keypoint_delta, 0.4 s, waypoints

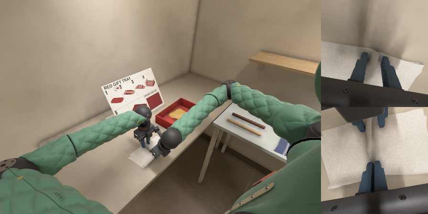R -7 684 537, -33 89 31, 68 -1 73, 2. L -62 686 602, 5 100 -4, 69 0 73, 27. Base. Camera 701, 2 58 82, 100 -3 0

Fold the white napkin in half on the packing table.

R500501500503500503497501497 L497501496490501491510501512 B500500500
